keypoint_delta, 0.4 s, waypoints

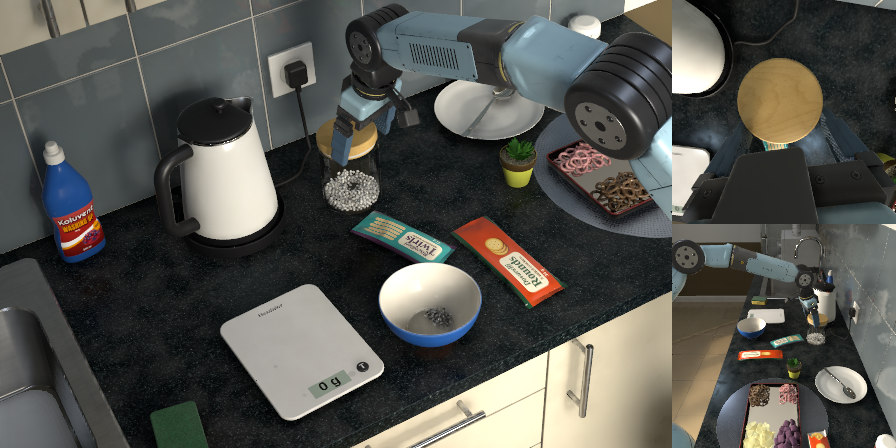R -45 1110 1433, -19 97 17, 67 0 74, 92. Camera 1245, -5 67 74, 100 8 0

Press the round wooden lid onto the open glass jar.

R506510494492495519481495506
